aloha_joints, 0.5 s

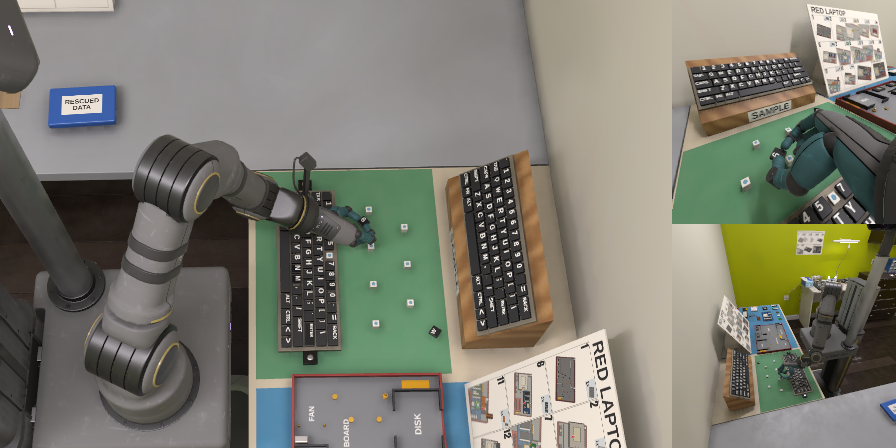R joints -63 32 -4 127 83 -48 34, 400 274 52, 55 45 -70, 63 -78 0, 5, tips 15 26 90, 15 50 91, 6 37 57. Torso joints 530. Base. Camera 274 -389 1443, 5 43 -90, 100 -4 4
[-1.091, 0.566, -0.073, 2.210, 1.442, -0.836, 0.597, 0.07, 0.015, 0.026, 0.090, 0.015, 0.050, 0.091, 0.006, 0.037, 0.057, 0.530, 0.000, 0.000, 0.000]

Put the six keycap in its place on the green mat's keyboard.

[-1.104, 0.630, 0.013, 2.043, 1.992, -1.052, 0.410, 0.03, 0.015, 0.027, 0.089, 0.015, 0.048, 0.090, 0.006, 0.037, 0.056, 0.530, 0.000, 0.000, 0.000]
